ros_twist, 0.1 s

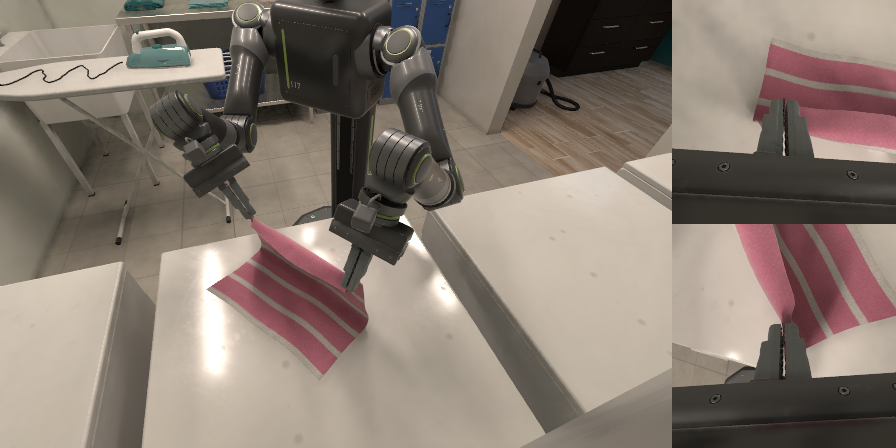R 597 114 152, 2 57 -82, 84 -46 -30, 2. L 653 371 159, 42 -11 -90, -8 -99 8, 2. Camera 929 494 595, -62 -33 -71, -48 88 0

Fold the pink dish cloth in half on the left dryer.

right_twist: {linear: {x: 0.000, y: 0.000, z: 0.000}, angular: {x: 0.00, y: 0.00, z: 0.00}}
right_gripper: {position: 0.001}
left_twist: {linear: {x: 0.000, y: 0.000, z: 0.000}, angular: {x: 0.00, y: 0.00, z: 0.00}}
left_gripper: {position: 0.002}
